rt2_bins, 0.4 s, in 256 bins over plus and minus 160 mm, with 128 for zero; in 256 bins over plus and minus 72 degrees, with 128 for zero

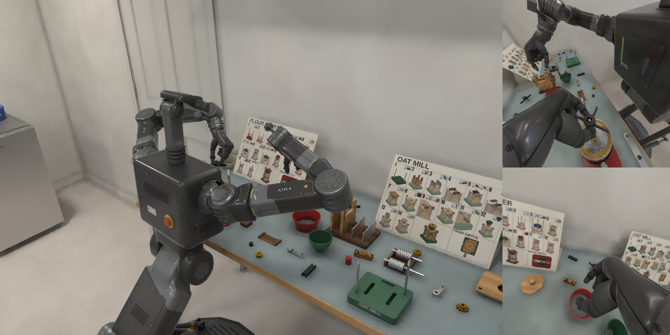R 417 -164 262, 9 33 -94, 97 -26 0, 18, tips 15 24 124, 15 70 126, 6 43 74, -10 40 66, -21 39 59. L 284 130 251, -45 -2 -89, -5 100 0, 10, tips 16 -30 124, 16 -65 125, 7 -45 63, -10 -43 56, -22 -42 51. Base. Camera -654 -1059 991, 61 64 -46, 70 -71 -6

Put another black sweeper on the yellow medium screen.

0 128 128 128 128 128 128 207 128 128 128 128 128 128 128 128 128 128 128 128 128 128 128 128 128 120 128 128 128 255 128 128 128 128 128 128 128 128 128 128 128 128 128 128 128 128 128 128
